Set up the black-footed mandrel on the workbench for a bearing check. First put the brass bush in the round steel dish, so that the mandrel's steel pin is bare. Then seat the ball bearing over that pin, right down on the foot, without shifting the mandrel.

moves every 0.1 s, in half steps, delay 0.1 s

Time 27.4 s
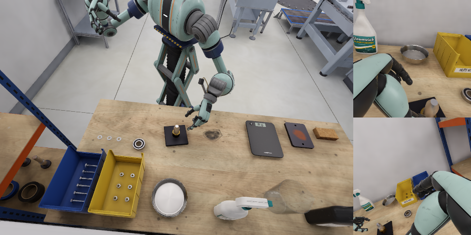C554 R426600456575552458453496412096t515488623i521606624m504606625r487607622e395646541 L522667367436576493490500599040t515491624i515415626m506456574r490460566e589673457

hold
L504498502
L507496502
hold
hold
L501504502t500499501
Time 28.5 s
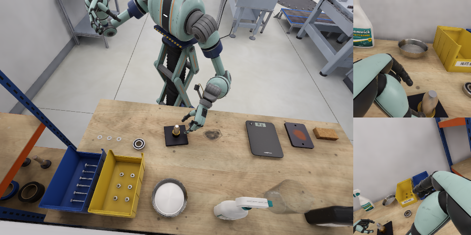C554 R426600456575552458453496412096t515488623i521606624m504606625r487607622e395646541 L518678366436576494490500600037t515488625i515417626m507456574r490460566e586676460

L473554498t500500499i500501500
L478542497t500496500i500505500
L482532499t500493500i500508500
L490518500i500505500
Li500505500
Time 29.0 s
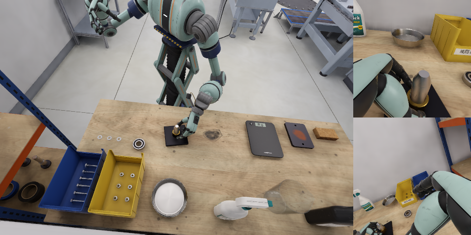C554 R426600456575552458453496412096t515488623i521606624m504606625r487607622e395646541 L510690365436576494490500600029t515484625i515423626m506456575r490460566e580679464

Lt500497500i500504500
Lt500496500
Lt500499500i500503500
Lt500494499i500508499m500500498r500500499
L501500502t500489498i501513497m500500497r500500497
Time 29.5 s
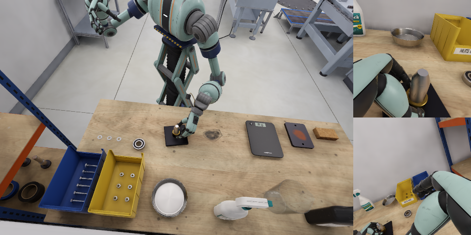C554 R426600456575552458453496412096t515488623i521606624m504606625r487607622e395646541 L510691365436576493490500600023t515481625i515428626m506456575r490460566e579680464

L501496502t500491498i501510497m500500497
L502474503t500489498i501511498m500500497r500500497
L502448503t501489498m500500497r500500497
L502430503t502488498i502512498m500500497
L502424503i502512497m500500497r500500497
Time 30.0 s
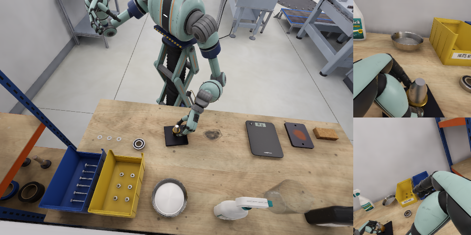C554 R426600456575552458453496412096t515488623i521606624m504606625r487607622e395646541 L510684365436577493490500599021t514479624i515430626m507456569r490460561e580679462

L502422503t502487498i502514497m500500497
L502426499t502486497i502515496m500500497r500499497
L499436476500498500500m500500497
L496452450501496502500m500500497
L493476419501492502500m500499498r500499499
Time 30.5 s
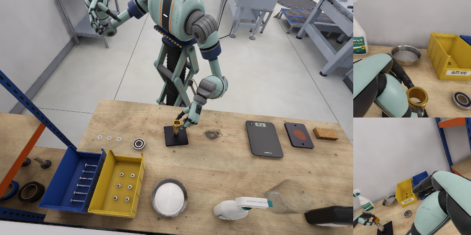C554 R426600456575552458453496412096t515488623i521606624m504606625r487607622e395646541 L510666361436577493489500599021t515479624i516430625m507456565r490459557e580678449

L490496399500490500500
L488504390498488501500
L488504390498488501500
L488504390498488501500
L488504390500488500500
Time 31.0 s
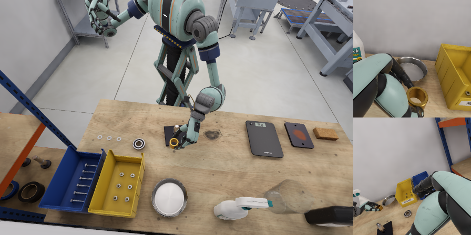C554 R426600456575552458453496412096t515488623i521606624m504606625r487607622e395646541 L506665334437576487480500598021t515479624i516431625m507455563r490458556e572674428

L489506389500488500500
L489506389498488501500
L489508392498488501500
L488512393498488501500
L489526402497490500500
